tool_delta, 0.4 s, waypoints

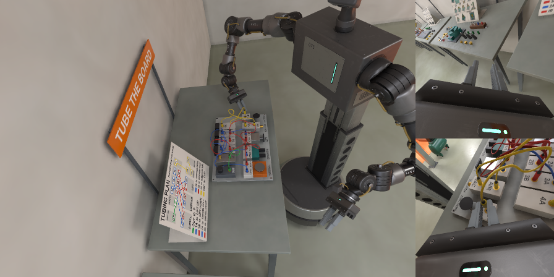R 26 1127 1107, 35 63 -69, -90 1 -44, 12. L 272 997 330, -67 45 -59, -28 59 76, 28. Base. Camera 2083, -14 77 62, 98 18 0

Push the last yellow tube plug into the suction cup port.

R490500508500500500489 L500501500500500500501 B500500500
